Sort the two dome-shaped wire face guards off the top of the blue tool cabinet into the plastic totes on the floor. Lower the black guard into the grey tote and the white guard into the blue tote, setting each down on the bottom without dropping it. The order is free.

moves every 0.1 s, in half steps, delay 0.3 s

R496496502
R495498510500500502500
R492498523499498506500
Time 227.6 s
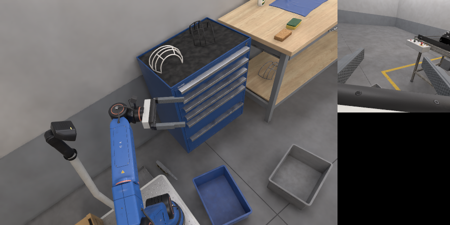C550 R481675395600508500500498400128

R487498545499496512500
R481500566498494520500
R477500588497492526500
R471500604497492528500
R468500611497492528500
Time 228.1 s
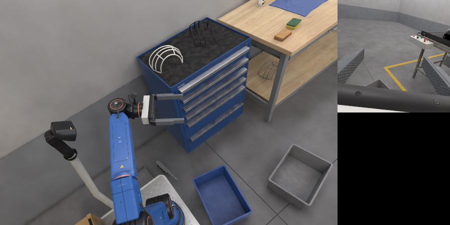C550 R479675402599515502502498400128

R468500613499490526500
R470500612499490524500
R470498610498490522500
R470498612498488520500
R470496612500488518487
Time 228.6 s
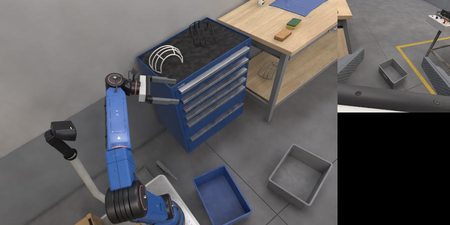C550 R472676430592539508510497401128

R470496612500490518500
R470498612500490516474
R470498610501490514500
R470496610501490512462
R470496612501488510500
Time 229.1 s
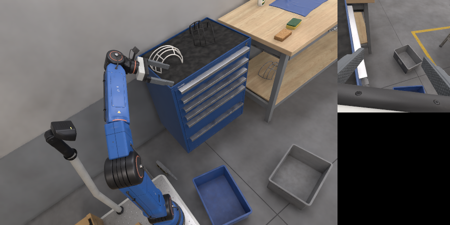C550 R464676460581556515519498402128

R470496612501488510460
R470496610503490510500
R472498610503490508460
R472498610501488506472
R470498610503488506500
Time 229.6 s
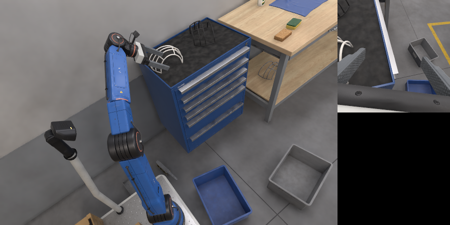C550 R456676490572565522528500404107

R470498610503490506500
R473500608503490506500
R475502602505488507500
R479500588506490505500
R483498569506492503500
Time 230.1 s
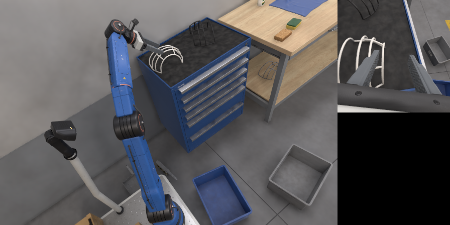C550 R448677521565570529537504407064

R487500549504494500500
R494496523502496500500
R497496508
hold
hold
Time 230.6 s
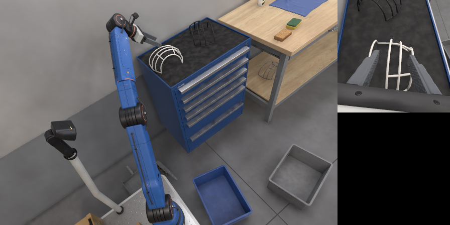C550 R443678540560572536544508410064

hold
hold
hold
R499492494
hold
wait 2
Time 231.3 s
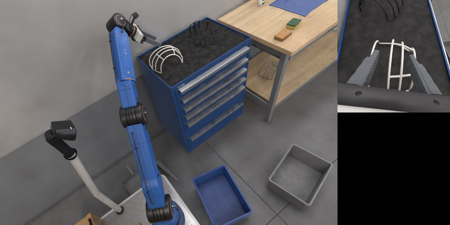C550 R443678541560572536544508411064

R504504498
R510518499
R520540498502498500500
R526558499
R532562505500498500500
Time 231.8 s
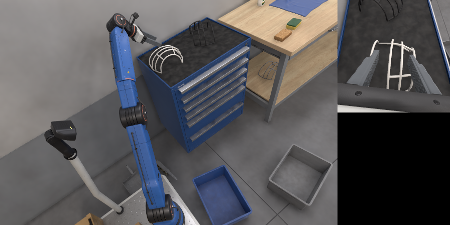C550 R444679541560572536544508411064

R531562515
R527546513
R521530508
R515522508
R511518507
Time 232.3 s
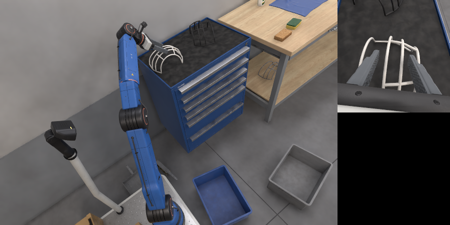C550 R452695543560572536545508411064

R506506503
R502498498
hold
R500496496500498500460
R500496498500498500460
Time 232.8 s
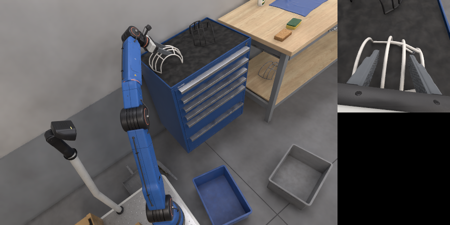C550 R455701546559572537545508411064

R498494496502500500460
R498496498
R498494496500500500460
R500496498500500500490
R500496498500500500490
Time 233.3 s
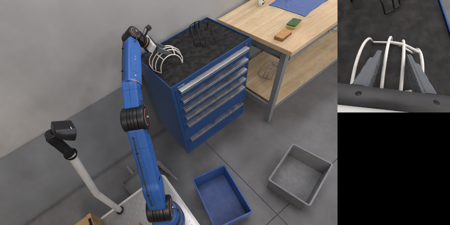C550 R455700545559571537545509411041

R500496498500500500490
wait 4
R499482494
R499468490
R497448476
R494434459
R497430433500504500500
R505436410502508500500
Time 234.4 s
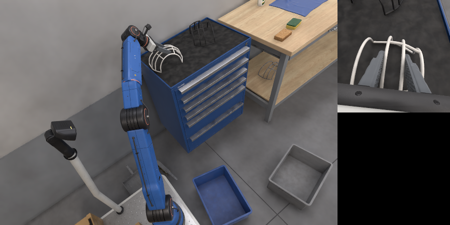C550 R455698545559572537546508411041

R511448395502510498500
R514458387502512498500
R516472387500514500500
R518480385500514500500
R520488383502516500500
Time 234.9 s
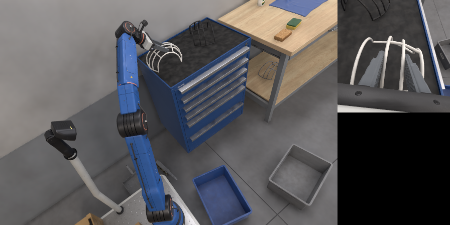C550 R456684526561571535541509409041

R520494383502516500500
R522502386502516500500
R522510386500516500500
R522520388500516500500
R521530392500518500500
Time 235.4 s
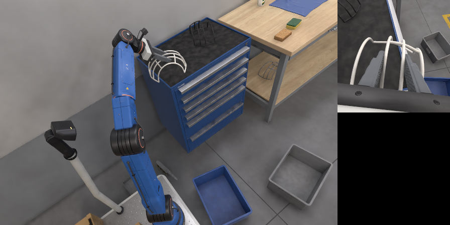C550 R462680496566570528529510405041

R523542396500518502500
R520552402500516502500
R520562408500516502500
R521570414498518504500
R522576424498518504500
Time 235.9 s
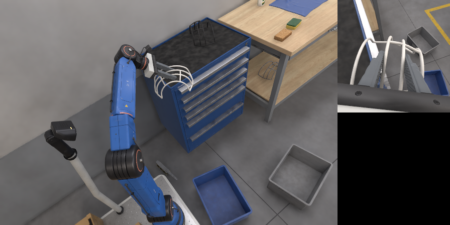C550 R469689467570569518514511402041

R523580432498518502500
R525586438500518502500
R524590444500518502500
R524592448498518502500
R525594454498518502500
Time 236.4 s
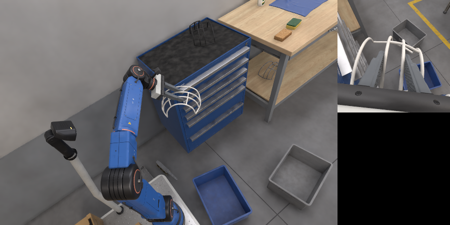C550 R475709445571570507499511401041

R526596459500518502500
R526596461500518500500
R526596463498518500500
R526596465498518500500
R526598466500518500500
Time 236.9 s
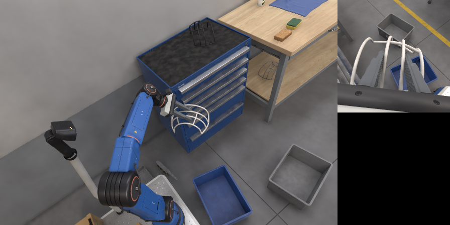C550 R483736432570571494482510402041

R524598466500518502500
R523598468498518502500
R523598468498518500500
R525598470500518500500
R525598470500518500500
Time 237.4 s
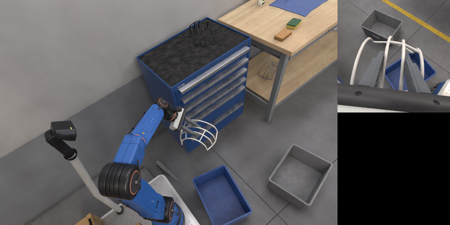C550 R491764423568571482465510407041

R523598470500518500500
R521600470500516500500
R521600470498516500500
R523598468498518502500
R521598470500518502500
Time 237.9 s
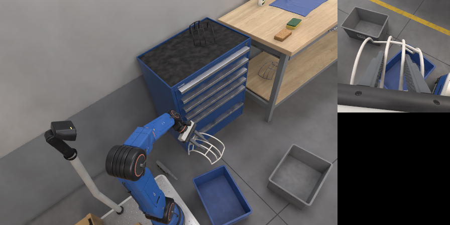C550 R499792414564571470450509414041

R521598470500518500500
R519600470498518500500
R519600470498516500500
R519600468500516500500
R518600466500518500500
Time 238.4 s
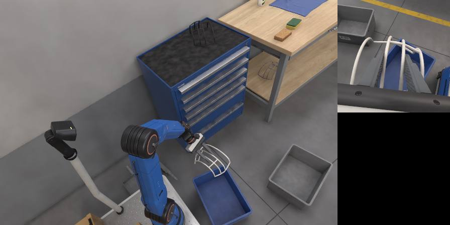C550 R505821406558571459436509424041

R515598467500518500500
R516598465500516500500
R514600463500514502500
R512598463500514502500
R510584467500514500500
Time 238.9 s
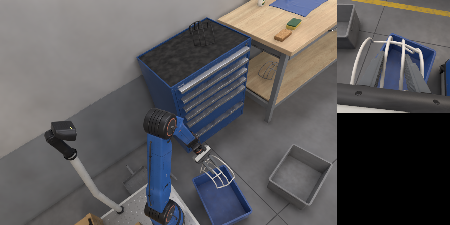C550 R511850397550570450424508435041

R507570473500512500500
R504548480500508500500
R501530486
R499510494
hold
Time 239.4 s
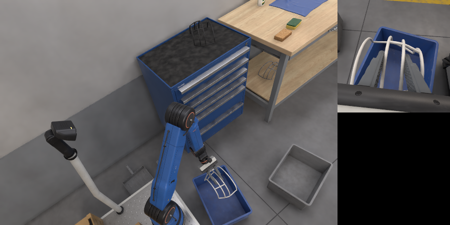C550 R514875388543570443416507446041

R500494500
hold
R500496500
R498506498502502498500
R499522494502504498500
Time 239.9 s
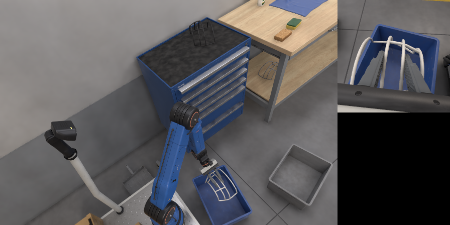C550 R515880386542570443415507447041

R499542488500506500500
R498562482500508500500
R498582478502510500500
R497594476502512498500
R497600476502512500500
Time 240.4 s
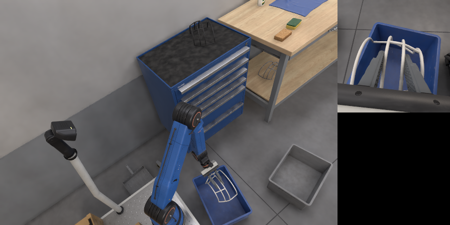C550 R515886385541571442414508450041

R494600477502510500500
R496600479502510500500
R496598481502508500500
R497586490502506500500
R496572496
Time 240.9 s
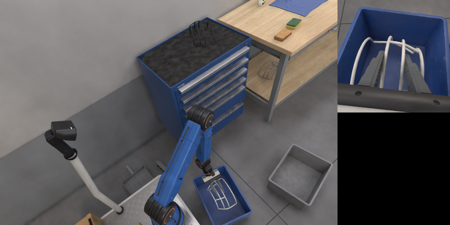C550 R514912379535571439409509459041

R498552500
R500538500
R500526500
R500520500
R500510502
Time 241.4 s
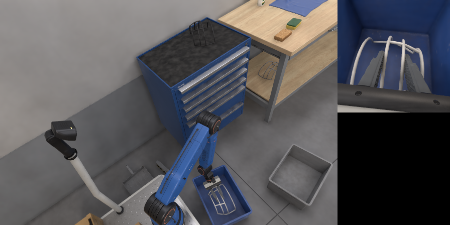C550 R513935376532572438407509463041

hold
hold
R500502500500500500522
hold
hold
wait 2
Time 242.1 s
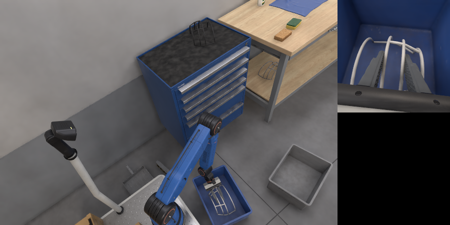C550 R514940376532572438408509463041

hold
R498494500
R496482504
R495468508
R490448515
R488430521500498498500
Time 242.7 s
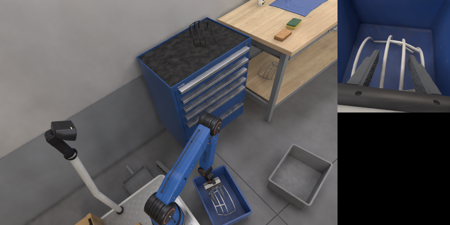C550 R513940376532572438408509463064

R495410530499492494500
R504400537495486491500
R512394541493482489500
R518394544492480485500
R519394544492478485500
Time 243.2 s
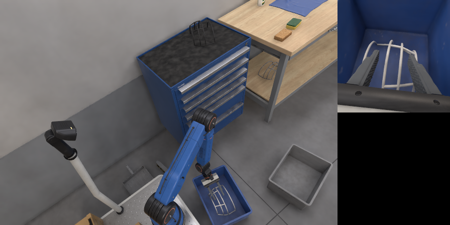C550 R512925381535571439409511461064

R521394546494476485500
R523394549494474485500
R523396551494474485500
R523396551495474485500
R523396553497474486500
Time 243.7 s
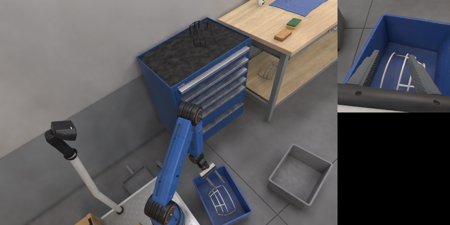C550 R516898393554562444420519443064

R523396553497474488500
R521396552495474487500
R521396552497474488500
R520396554497472490500
R520396554499472490500
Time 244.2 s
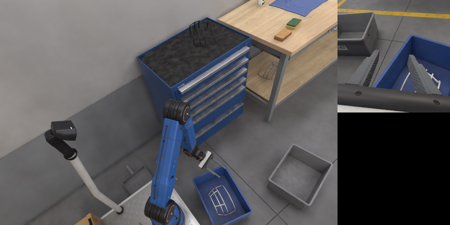C550 R522871407573553457438525425064

R518398554499474490500
R518398554499474490500
R518396556499472490500
R516396556501472492500
R514396554501474492500
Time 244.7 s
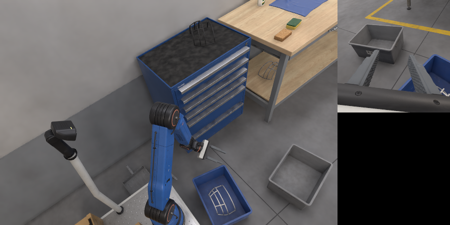C550 R527844421586545476461528412064

R514398554501472492500
R514398556501472494500
R512396556501472494500
R510398555501472492500
R510398555501472492500
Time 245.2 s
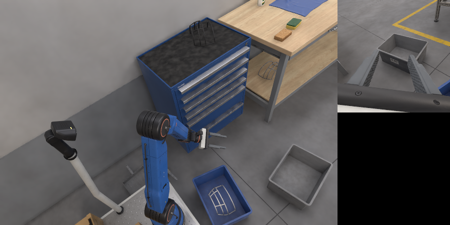C550 R531817437592539498486529405064

R508398557501472494500
R508396557501472494500
R508398557501472494500
R506398557501472494500
R504398557501472494500
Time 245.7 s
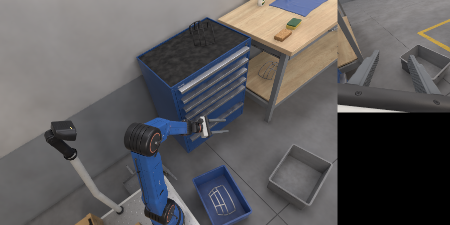C550 R535790452592534521511529405064

R504398559499472494500
R502398561499470494500
R500400560501470494500
R500400560501472494500
R497402564499472494500
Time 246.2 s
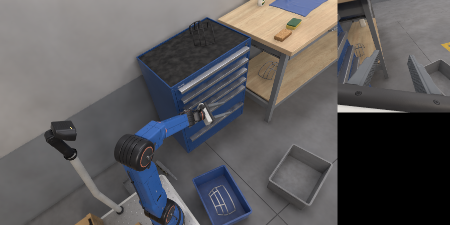C550 R536764468585530543536527411064

R495402566499472494500
R493404570499472494500
R491406571499472494500
R486410575499472494500
R484412577499474494500
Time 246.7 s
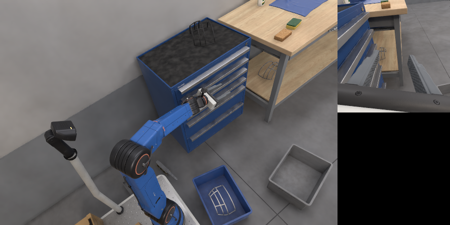C550 R536738485573527563559523422064

R482416581497474494500
R477420586497472492500
R474426592497472492500
R470428595497474492500
R465432599497474494500
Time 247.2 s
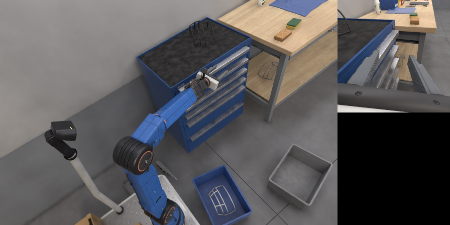C550 R533715505557525578577517439064

R463436601495474491500
R461442601495474491500
R461448603497474492500
R461454603497474492500
R459458604497474492500
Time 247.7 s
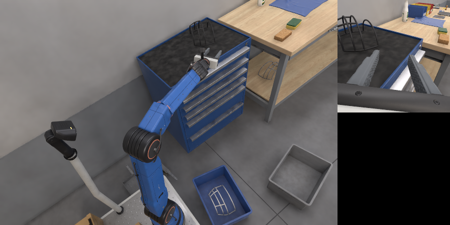C550 R526699529539526589590508458064

R457460604497474492500
R459466604497476490500
R459470604497476490500
R455474606497474490500
R457480604499474490500
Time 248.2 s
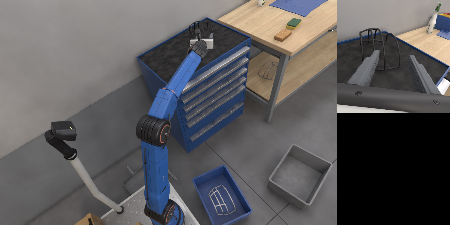C550 R516688556520528594598499480064

R457484602499474490500
R458490592501478490500
R464494579503482490500
R474494556503486492500
R482498536502490496500
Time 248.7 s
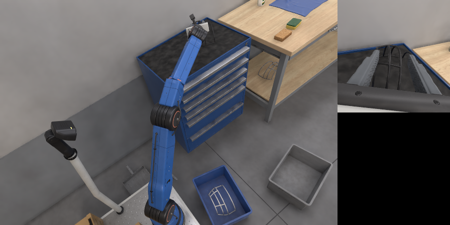C550 R505682584501531595599489502064

R488496517502494498500
hold
hold
hold
hold
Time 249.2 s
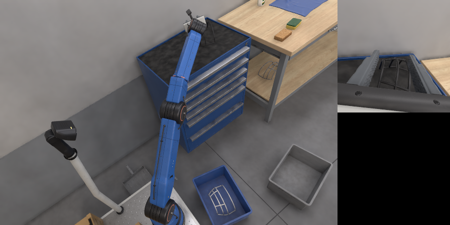C550 R499683597493531595598483513064

hold
hold
R502494498
hold
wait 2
R497506508
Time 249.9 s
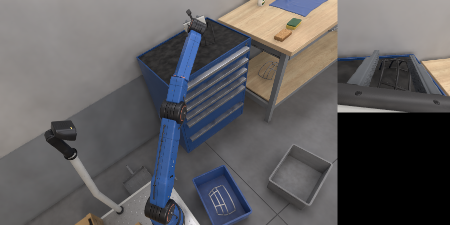C550 R499682597493531595598483513064

R496520520
R498540536
R500548542
R500548538
R501534528502498500500
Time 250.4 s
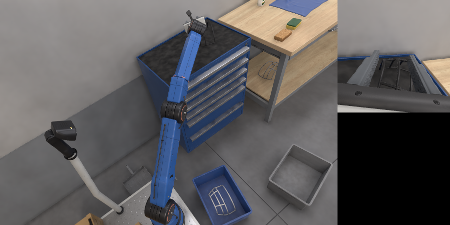C550 R499686601493531595598483513064

R502524520
R502520516
R499506506
hold
hold
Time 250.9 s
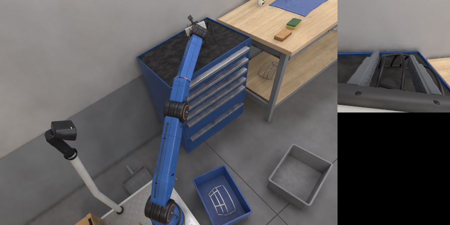C550 R499698610492531595597483514064

R498494498500500500460
R498494498500500500460
R498494498500500500460
R500494496
hold
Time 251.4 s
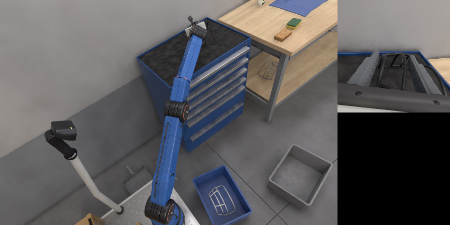C550 R499699611492531595597483514064

R500494496500500500460
R500494496500502500490
R498494496500502500490
R498494498500500498490
hold
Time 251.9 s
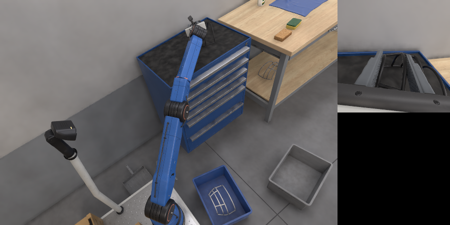C550 R499699611492531595598483514049

hold
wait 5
R498494496
hold
R498494498
R498494498
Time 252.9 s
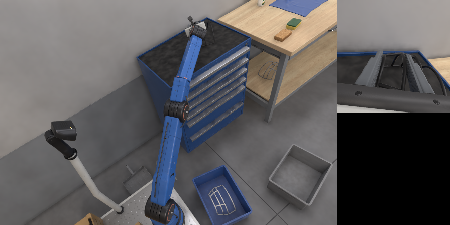C550 R499699611492531595598483514049

hold
R498492496
R498482496
R499470492
R494452479
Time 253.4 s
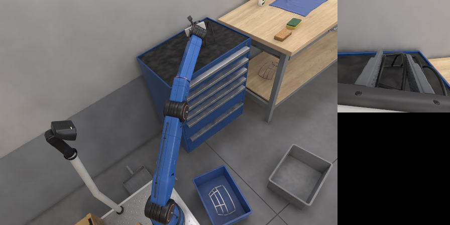C550 R499699611492531595598483514049

R492434463
R506428442502502498500
R528432426
R549442415500504498500
R563458414498506498500
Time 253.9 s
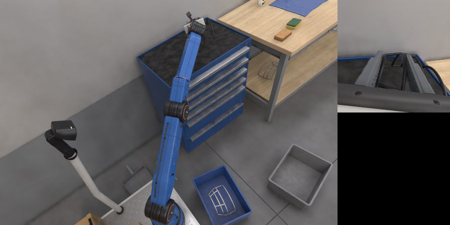C550 R498689606492531595598483514049

R569466415500508498500
R573474415500508498500
R575478415500508498500
R579484418500508498500
R579488420500508498500
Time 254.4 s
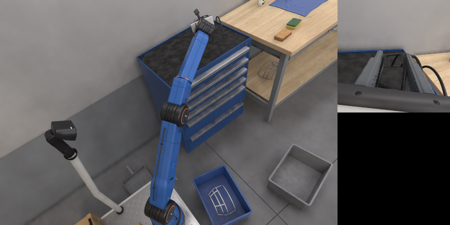C550 R513678584497530595598482509049

R579492418502508498500
R579496418502510498500
R581500420500510498500
R581504422500508498500
R581508422502508498500
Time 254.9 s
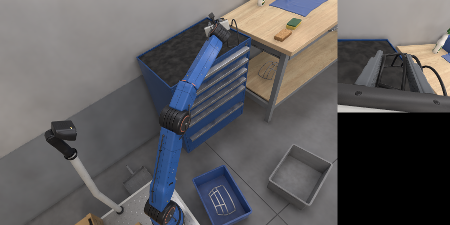C550 R535676563504529596598482502049

R578514424502510498500
R578520426500510498500
R578528428500510498500
R578536430500508498500
R573544433498508498500
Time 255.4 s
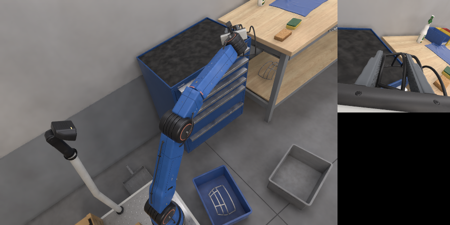C550 R557680543512527596598481493049

R571552437498508500500
R568560443498508500500
R566566445498508500500
R564570448498508500500
R561572452498508500500
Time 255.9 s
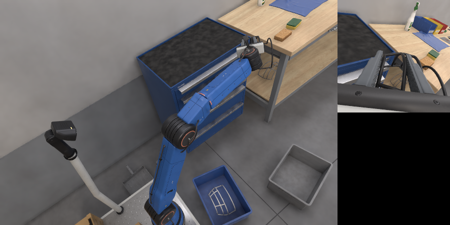C550 R578693525519527594597482486049

R561576454496506500500
R557576454498506500500
R555580455498506500500
R555582457496506502500
R555584459496506502500
